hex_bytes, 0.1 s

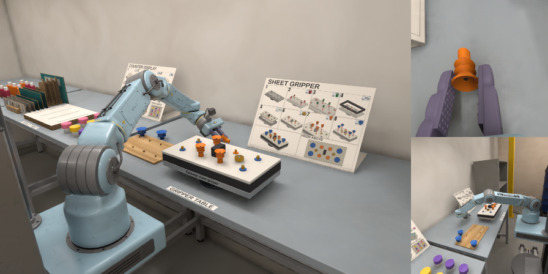R 43 476 1183, 65 53 -55, -65 0 -76, 24. Base. Camera 1370, -1 37 93, 100 4 0

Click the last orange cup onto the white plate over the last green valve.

8D287F8107DE6BC826BA3800800800
